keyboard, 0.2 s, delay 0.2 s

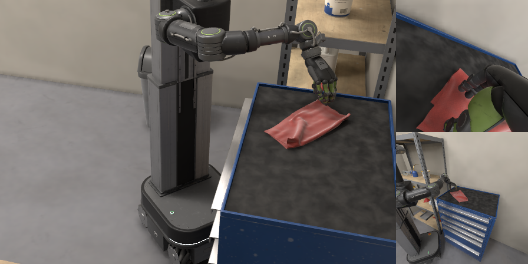R 433 958 1564, 0 100 0, 57 0 -82, 50, tips 17 17 113, 25 83 114, 7 83 114, -11 84 111, -28 82 97. Camera 1976, 1 58 81, 100 -2 0

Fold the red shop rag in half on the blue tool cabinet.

> d8 f13 s2 k1 z4
